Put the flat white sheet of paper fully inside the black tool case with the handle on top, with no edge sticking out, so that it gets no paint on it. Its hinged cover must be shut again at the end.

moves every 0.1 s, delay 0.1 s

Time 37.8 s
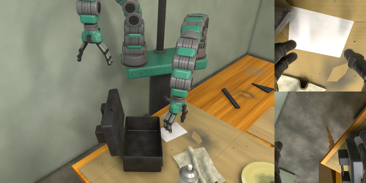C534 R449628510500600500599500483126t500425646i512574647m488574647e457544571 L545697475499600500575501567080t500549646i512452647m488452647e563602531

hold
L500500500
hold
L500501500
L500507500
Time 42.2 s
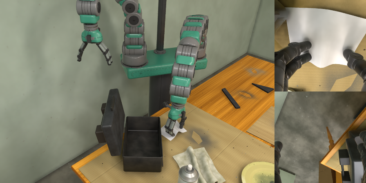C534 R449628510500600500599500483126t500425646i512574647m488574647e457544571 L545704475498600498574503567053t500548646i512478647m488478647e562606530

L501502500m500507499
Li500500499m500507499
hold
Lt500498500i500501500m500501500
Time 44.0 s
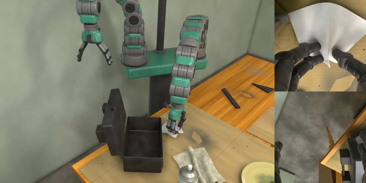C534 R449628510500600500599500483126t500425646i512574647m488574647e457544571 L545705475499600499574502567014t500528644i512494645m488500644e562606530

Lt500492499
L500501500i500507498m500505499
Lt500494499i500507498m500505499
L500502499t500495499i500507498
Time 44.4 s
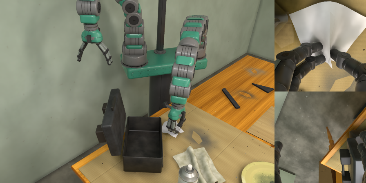C534 R449628510500600500599500483126t500425646i512574647m488574647e457544571 L545705475498600498574502567005t500523644i512497645m488504644e562606530

Lt500495499i500507498
Lt500495499i500507498m500503499
Lt500494499
Li500507498
hold
L501501500
L502499500t500494498i500507498
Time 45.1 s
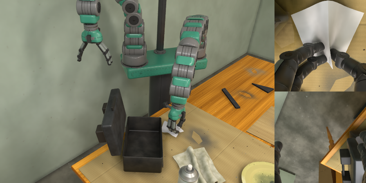C534 R449628510500600500599500483126t500425646i512574647m488574647e457544571 L545705475498600498574502567002t500522644i512500645m488506644e562606530

L504497501t500494498
L505494501t500494498
L507488501i500504498
L509483502
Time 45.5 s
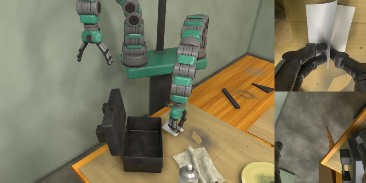C534 R449628509500600500599500483126t500425646i512574647m488574647e457544571 L546704476498600498574503567000t500521644i512504644m488505644e563604531

L508473502499499500500
L506463502498497501500t500494498
L504453501496495502500
L501448501495492502500
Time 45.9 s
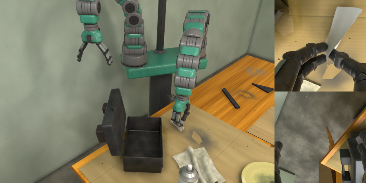C534 R449628510500600500599500483126t500425646i512574647m488574647e457544571 L549693476498600496573505568000t500520644i512504644m488505644e566596534

L496448498494491503500
L490449494493491504500
L478462486494491504500
L465478479494491504500
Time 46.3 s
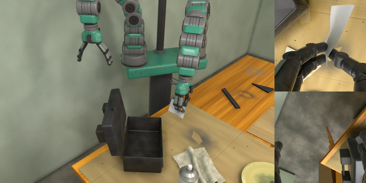C534 R449628510500600500599500483126t500425646i512574647m488574647e457544571 L548671475494599486564514575000t500520644i512504644m488505644e567581543

L457493474494491504500
L455501472493492505500
L454505472493492505500
L455508472493492506500
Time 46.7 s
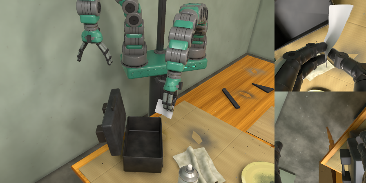C534 R449628510500600500599500483126t500425646i512574647m488574647e457544571 L532665465491597477553524581000t500520644i512504644m488505644e559585540

L459518473492492506500
L466531475492491507500
L476541479493491507500
L487550484493492507500
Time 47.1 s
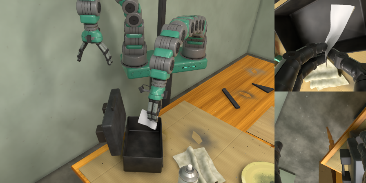C534 R449628510500600500599500483126t500425646i512574647m488574647e457544571 L515671453487593467540536584000t500520644i512504644m488505644e550599534

L493552488495495505500
L496546490497498503500
L497538494
L499528498
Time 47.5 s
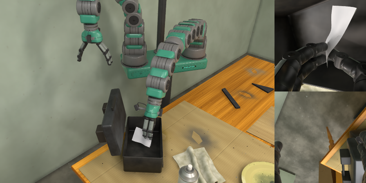C534 R449628509500600500599500483126t500425646i512574647m488574647e457544571 L511690447483590460531543585000t500520644i512504644m488505644e548612531

L500516500499500500500
L501507501
hold
hold
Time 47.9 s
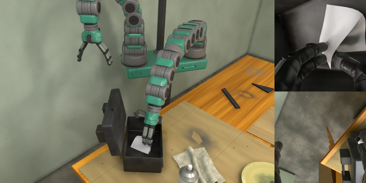C534 R449628510500600500599500483126t500425646i512574647m488574647e457544571 L511698446483590459530544584000t500520644i512504644m488505644e548616530

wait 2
L500500500i500502499m500502499
L500499500t500498500i500492501m500491501
L500498499t500503501i500482502m500479502
L499496499t500506502i500478502m500476502
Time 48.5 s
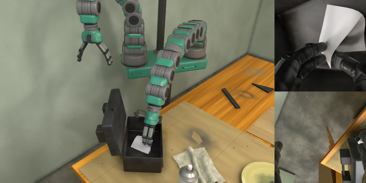C534 R449628510500600500599500483126t500425646i512574647m488574647e457544571 L511697447483590459530544584001t500519644i512502644m488502645e548616530

L500494500i500481501
L500493501i500484501m500485501
hold
hold
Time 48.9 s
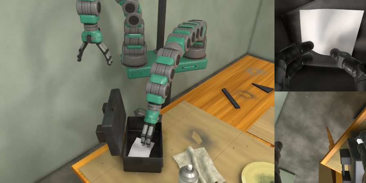C534 R449628510500600500599500483126t500425646i512574647m488574647e457544571 L511695447483590459530544584030t500526646i512479646m488479647e548614530

hold
hold
hold
L501490502t500502500i500498500m500498500
L502479504t500508500i500492500m500493500
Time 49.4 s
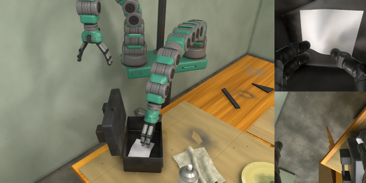C534 R449628509500600500599500483126t500425646i512574647m488574647e457544571 L511695447483590459530544584034t500526646i512475646m488475647e548614530

L503465507500502499500t500513500i500487500m500487500
L503458509499505498500t500513500i500487500m500487500
L501457511498511497500
L499462512497515496500
